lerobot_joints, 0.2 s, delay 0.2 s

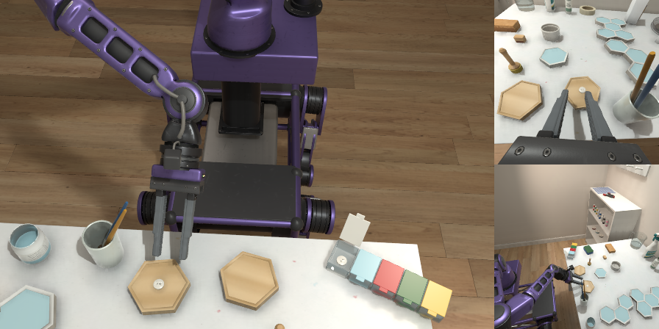R joints 75 76 72 138 -151 58 -85, 520 -81 63, 78 -6 -63, -9 -100 -1, 33. Torso joints 54. Camera 868 63 763, -61 -3 -80, -6 100 0
{"j1.pos": 74.9, "j2.pos": 76.0, "j3.pos": 72.0, "j4.pos": 137.8, "j5.pos": -150.9, "j6.pos": 57.9, "j7.pos": -85.3, "grip.pos": 41, "t1.pos": 54.2}

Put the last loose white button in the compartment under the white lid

{"j1.pos": 75.0, "j2.pos": 76.8, "j3.pos": 71.4, "j4.pos": 137.6, "j5.pos": -152.8, "j6.pos": 60.4, "j7.pos": -83.3, "grip.pos": 41, "t1.pos": 54.4}
